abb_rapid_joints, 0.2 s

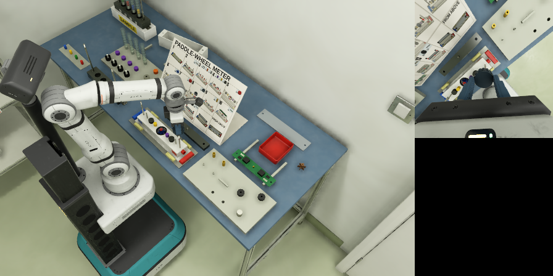R joints 26 -19 122 -1 76 -169, 308 -124 172, 0 -1 -100, -60 -80 1, 43. Torso joints 352. Base. Camera -207 -819 1356, 39 40 -83, 72 -69 0
MoveAbsJ [25.9,-18.7,122.0,-0.8,76.5,-168.6], vmax, fine, tool0;
g_MoveTo 42.9;
Set_torso [351.8];
Set_base [0.0,0.0,0.0];

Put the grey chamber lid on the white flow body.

MoveAbsJ [17.0,-21.6,125.1,-0.2,76.2,-169.0], vmax, fine, tool0;
g_MoveTo 38.0;
Set_base [0.1,0.1,0.0];
